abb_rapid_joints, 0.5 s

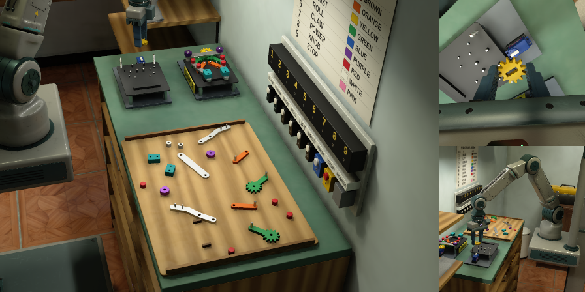R joints -49 32 -8 100 6 49 -111, 441 350 126, 0 0 -100, 51 86 0, 39. Torso joints 480. Base. Camera 126 -1375 1038, 26 76 -60, 95 -30 3
MoveAbsJ [-48.9,32.0,-8.3,100.0,5.6,48.6,-111.5], vmax, fine, tool0;
g_MoveTo 38.8;
Set_torso [480.4];
Set_base [0.0,0.0,0.0];

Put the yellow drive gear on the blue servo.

MoveAbsJ [-48.9,33.3,-7.8,99.7,5.7,47.3,-111.4], vmax, fine, tool0;
g_MoveTo 28.4;
